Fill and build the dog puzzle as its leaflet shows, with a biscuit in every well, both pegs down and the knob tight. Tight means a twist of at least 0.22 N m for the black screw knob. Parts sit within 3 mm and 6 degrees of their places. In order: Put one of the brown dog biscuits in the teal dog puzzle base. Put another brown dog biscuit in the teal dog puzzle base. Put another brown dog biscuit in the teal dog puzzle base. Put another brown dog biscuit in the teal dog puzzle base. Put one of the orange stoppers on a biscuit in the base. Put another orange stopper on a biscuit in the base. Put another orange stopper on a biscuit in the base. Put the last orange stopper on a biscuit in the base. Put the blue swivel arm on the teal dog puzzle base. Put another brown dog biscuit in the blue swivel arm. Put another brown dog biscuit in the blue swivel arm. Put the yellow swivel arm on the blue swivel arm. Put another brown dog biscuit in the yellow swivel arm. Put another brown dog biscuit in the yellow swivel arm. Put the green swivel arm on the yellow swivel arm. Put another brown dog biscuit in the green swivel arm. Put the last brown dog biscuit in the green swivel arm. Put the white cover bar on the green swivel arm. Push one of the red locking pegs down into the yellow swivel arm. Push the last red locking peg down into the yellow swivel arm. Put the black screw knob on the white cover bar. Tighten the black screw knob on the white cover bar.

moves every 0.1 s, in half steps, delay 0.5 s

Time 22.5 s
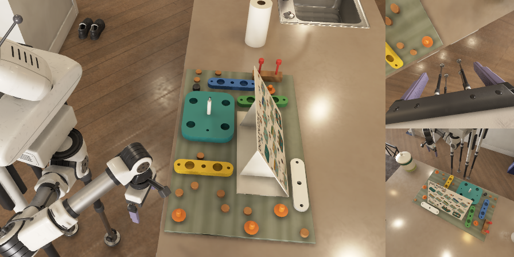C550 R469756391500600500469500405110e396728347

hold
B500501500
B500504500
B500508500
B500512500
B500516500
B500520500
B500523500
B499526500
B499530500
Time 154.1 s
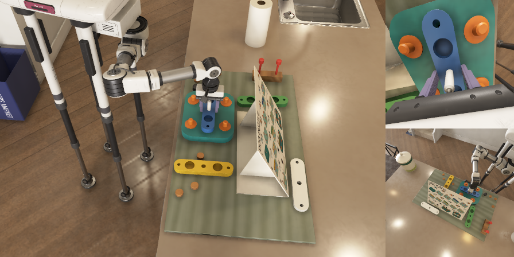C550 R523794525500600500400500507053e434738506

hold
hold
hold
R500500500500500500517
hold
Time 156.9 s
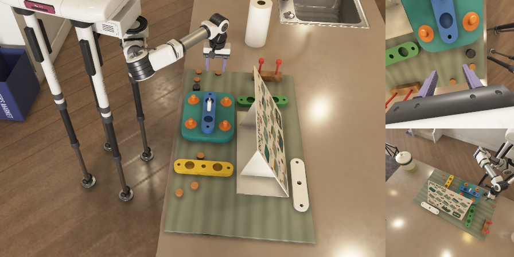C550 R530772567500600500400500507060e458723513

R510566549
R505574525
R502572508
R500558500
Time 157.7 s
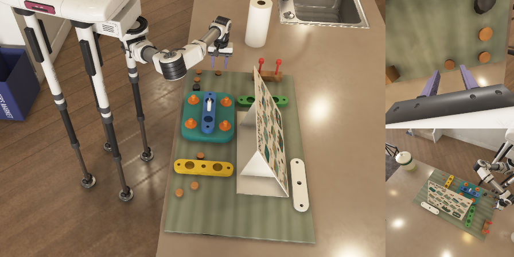C550 R537796597500600500400500507049e487730522

hold
R500498500500500500497
hold
hold
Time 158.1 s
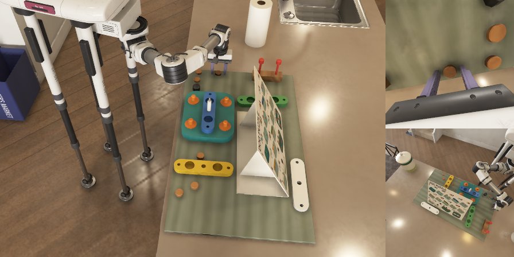C550 R537804597500600500400500507049e488734522

hold
R500500500500500500497
hold
R500500500500500500497
hold
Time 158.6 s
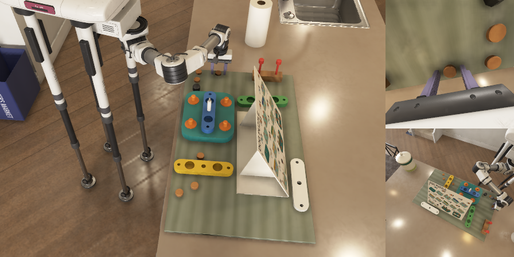C550 R537804597500600500400500507049e488734522

R500500500500500500497
hold
R500500500500500500497
hold
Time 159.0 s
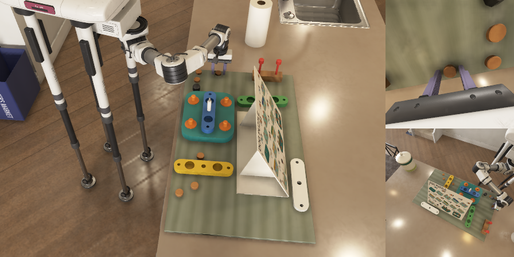C550 R537804597500600500400500507043e488734522

R500500500500500500497
hold
R500500500500500500497
hold
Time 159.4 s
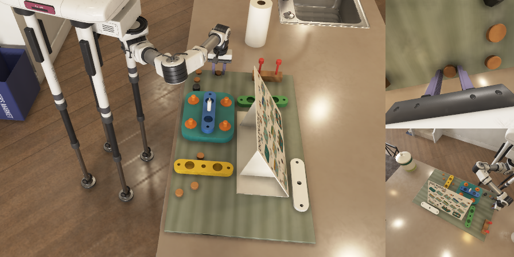C550 R537804597500600500400500507037e488734522

R500500500500500500497
hold
hold
R500478500
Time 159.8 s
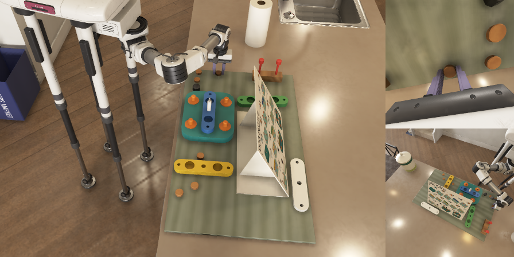C550 R537804597500600500400500507030e488734522

R499452497
R497428485
R493416467
R488424442
R485440422
R481448415
R481450417500500500500
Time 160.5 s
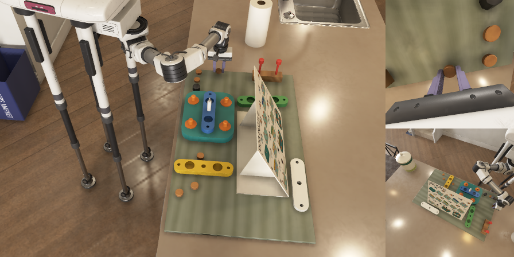C550 R537799597500600500400500507029e487732522

R483452416
R484456415
R484464410
R483474405
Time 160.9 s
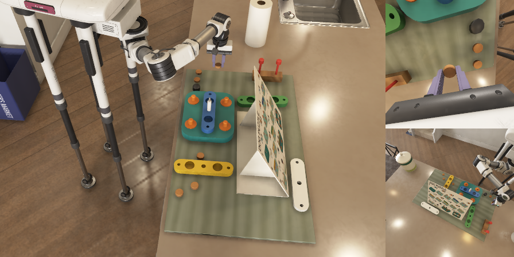C550 R535784588500600500400500507029e475727517

R482486402
R482494402
R483500400e450512492
R485500399e447488501
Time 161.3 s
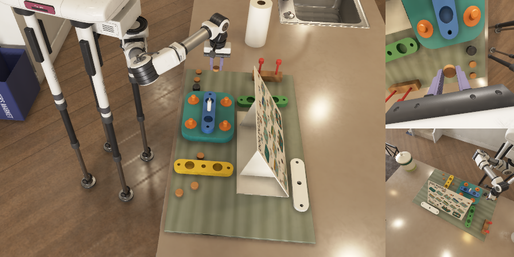C550 R531772567501600501400501507029e460728512

R484498399e452484506
R484496403e463500501
R485516413e473518495
R488542425
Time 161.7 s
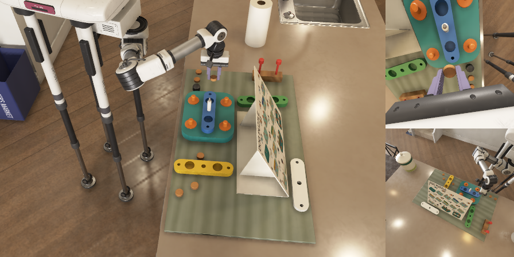C550 R527768546501600501400500507029e447731508

R492564451
R497572476
R500562491
R502546496
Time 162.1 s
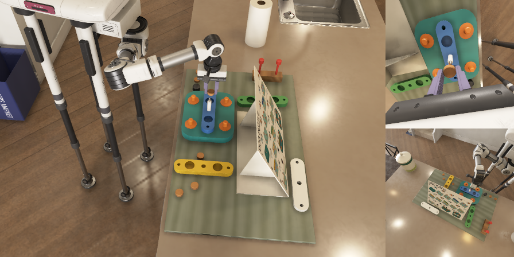C550 R524768524500600501400500507029e437731508

R500524500
hold
hold
hold
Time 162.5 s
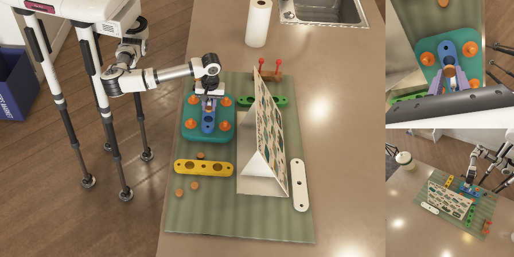C550 R522780512500600501400500507029e433738506

hold
R501510498
R501520498
R500524500
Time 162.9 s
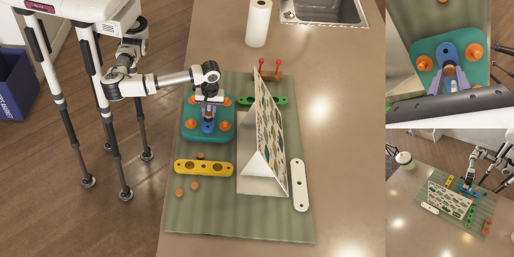C550 R522786512500600501400500507029e433741506

R500520500
R500512500
hold
hold
hold
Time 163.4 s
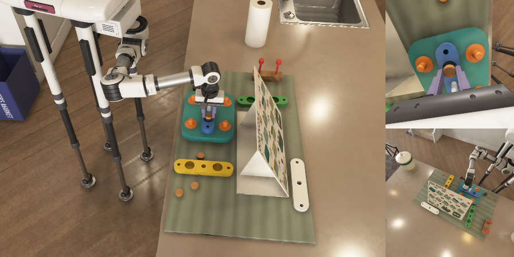C550 R522788512500600500400500507029e433742506

R500500500500500500515
hold
hold
hold
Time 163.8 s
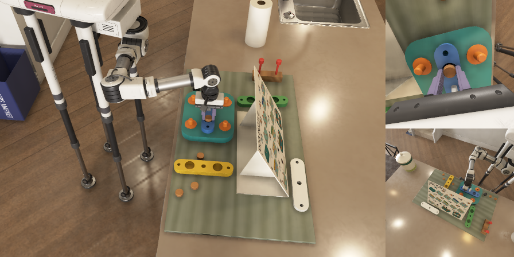C550 R522791512500600501400500507029e432744505

hold
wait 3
R500480500
R498460495500500500504
R493458471
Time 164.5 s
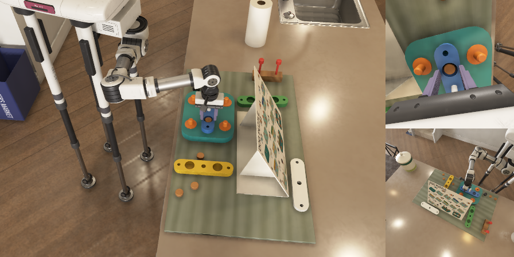C550 R522791512500600501400500507044e432744505

R487470443
R484486424
R481500415
R480506415
R481506415
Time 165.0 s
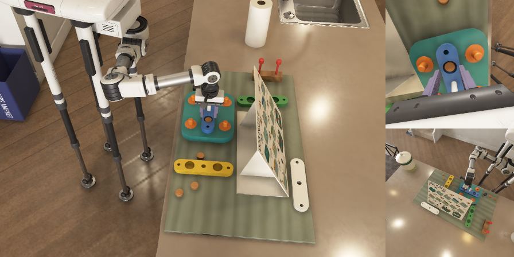C550 R522786510500600500400500507044e432742506

R481504415
R484510419
R488534437
R490560459
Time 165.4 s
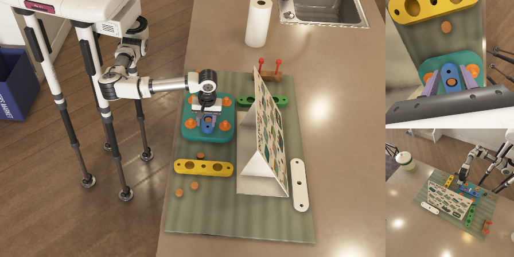C550 R518783494500600501400500507048e430741506

R495570479
R498568492
R500556500
R500538500
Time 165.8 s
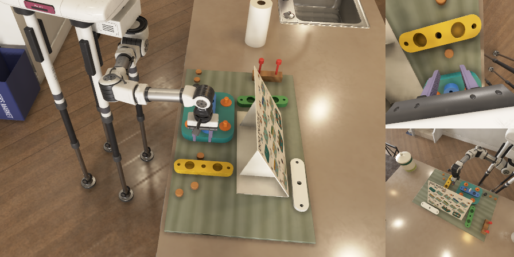C550 R515785476500600501400500507048e431743506

R500518500
R500506500
hold
hold
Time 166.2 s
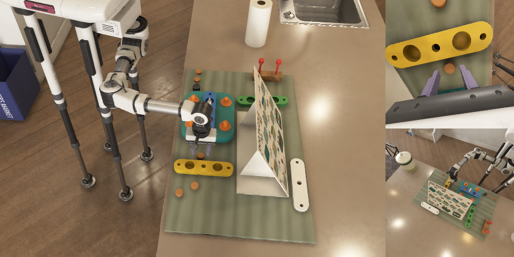C550 R514800472500600501400500507048e430750505

R500500500500500500497
hold
hold
hold
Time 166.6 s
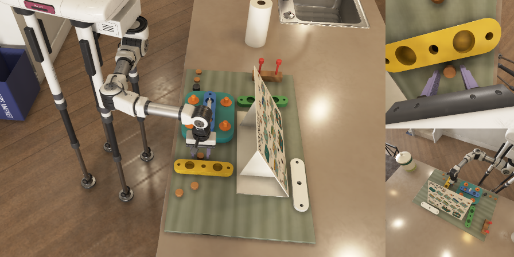C550 R514804472500600501400500507048e430752505

R500498500500500500497
hold
R500500500500500500497
hold
R500500500500500500497
hold
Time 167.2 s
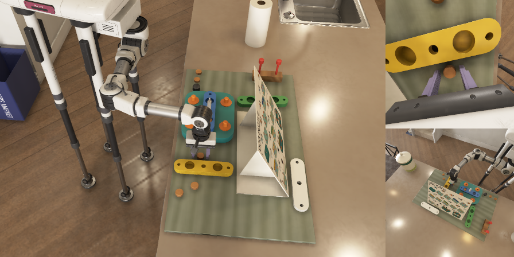C550 R514804472500600500400500507045e430752505

R500500500500500500497
hold
R500500500500500500497
hold
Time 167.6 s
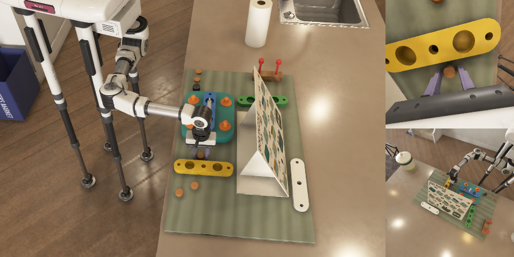C550 R514804472500600500400500507039e430752505

R500500500500500500497
hold
R500500500500500500497
hold
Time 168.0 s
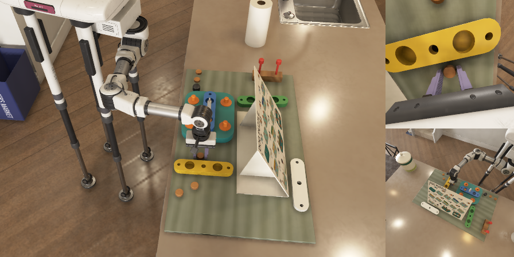C550 R514804472500600500400500507033e430752505

hold
R499478502
R501454503
R501430507
R502418517
R508424540
R514438564
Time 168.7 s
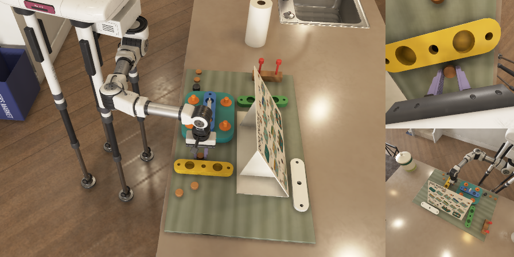C550 R514803472500600501400500507029e430752505

R514448576e496446512
R515452578e497442514
R513454582
R515456583
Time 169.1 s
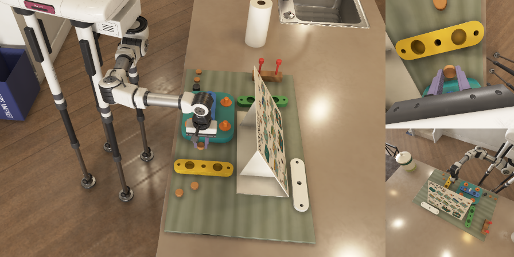C550 R514788475500600500400500507029e430745505

R514462584
R514472589
R515480592
R517488593
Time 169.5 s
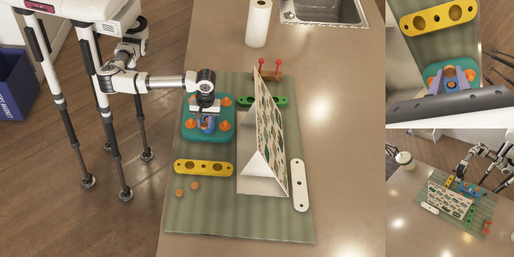C550 R517776491500600500400500507029e429734508

R514494593e523496499
R511502590
R511526578
R509550564
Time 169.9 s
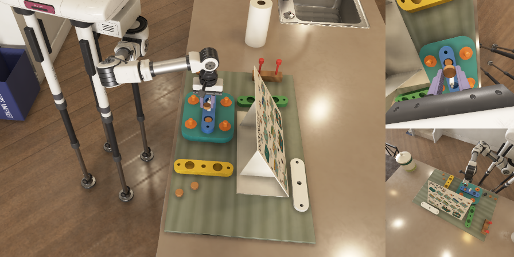C550 R520769510500600500400500507029e431728509

R507566542
R504570522
R501558507
R500540500
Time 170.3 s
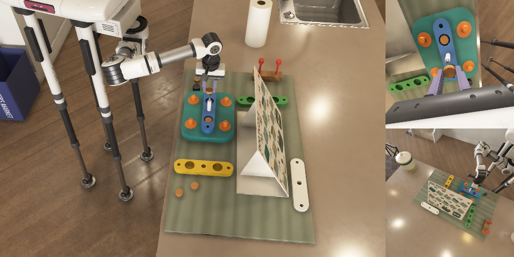C550 R523768530500600500400500507029e435726510

R500520500
R500506500
hold
hold
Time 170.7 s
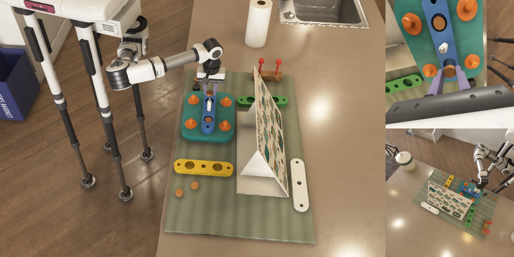C550 R524783538500600500400500507029e439730508

hold
R501508498
R501518498
R500522500
R500520500
R502512501
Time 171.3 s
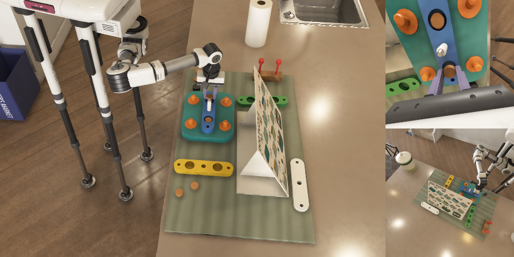C550 R524786538500600501400500507029e439733507

hold
R500500500
hold
hold
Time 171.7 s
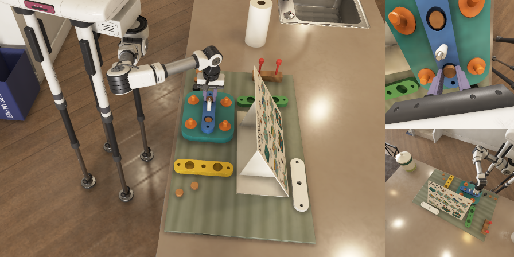C550 R524790538500600500400500507029e439734507

R500500500500500500515
hold
hold
hold
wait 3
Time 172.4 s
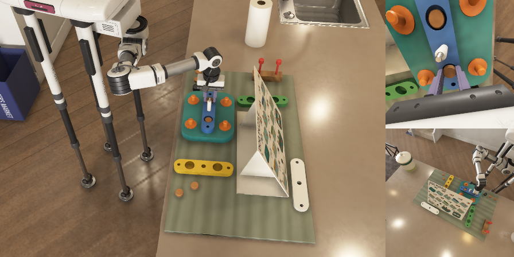C550 R524791538500600500400500507029e439735507

hold
R499480502500508500505
R499456502500518500504
R498432499500526500500
R498420495500532500507
R499426484500536500500
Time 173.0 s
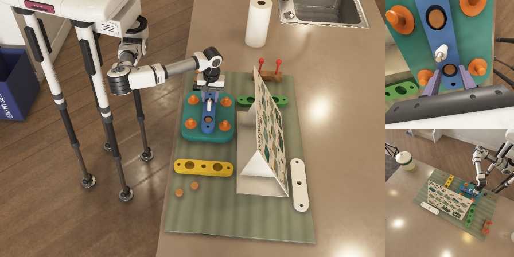C550 R524791538500600500400500507044e439735507

R498442470500536500504
R497462446500534500500
R496480427500534500503
R493492415500536500500
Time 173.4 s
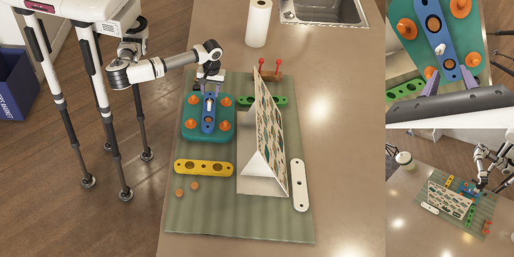C550 R524780538500600500402500522049e438730508

R491498409500536500500
R491500409500534500500
R491502409499534502505
R493504410499534502500
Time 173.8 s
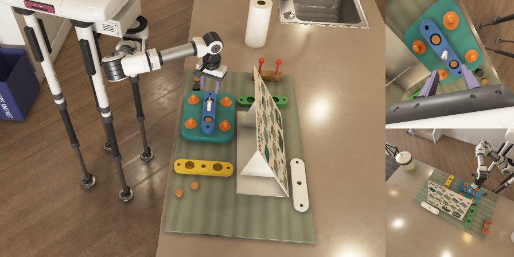C550 R524769529501600500412500547056e436723511

R494510413498534499500
R491518414498534499500
R490522413500536500505
R489522415500536500500
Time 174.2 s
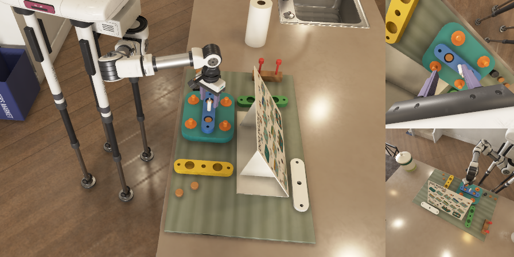C550 R522768509501600501427500569061e432723511

R490522416498534499500
R491524414497534501500
R490528416497534501505
R490536420498534499500
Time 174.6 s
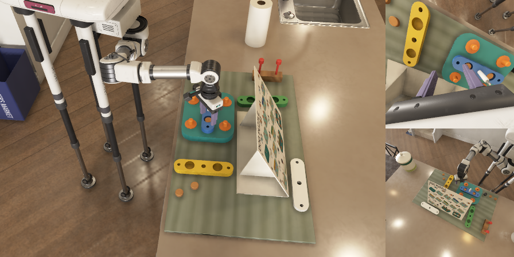C550 R520771490500600501448500585066e433725510

R494544431498534499500
R496554452500532500500
R499560472500528500503
R499552484498522499500
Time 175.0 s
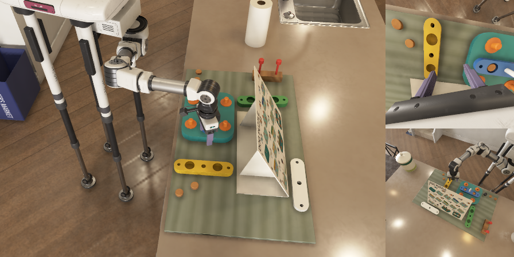C550 R518776471500600501473499596071e436728509

R499536493498516499500
R499518497
hold
hold
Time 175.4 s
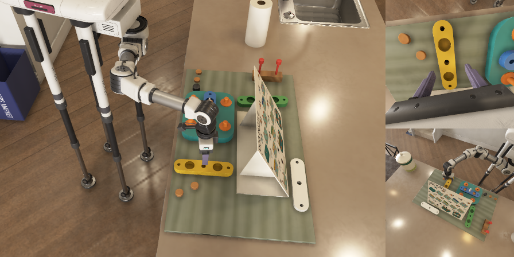C550 R517787458500600501497499600074e441734507

hold
hold
R502518501500500500503
R502536501500500500497
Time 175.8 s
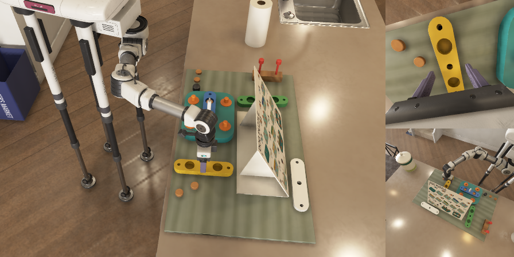C550 R517793456501600500507500600074e441738506

R502542501
R500538500
R500522500499500502497
hold
R500500500
R500500500500500500497
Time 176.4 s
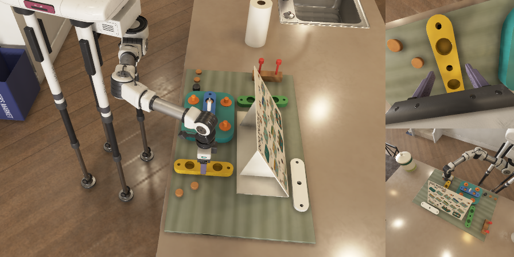C550 R517797457501600500507500600074e441740506

hold
hold
hold
hold
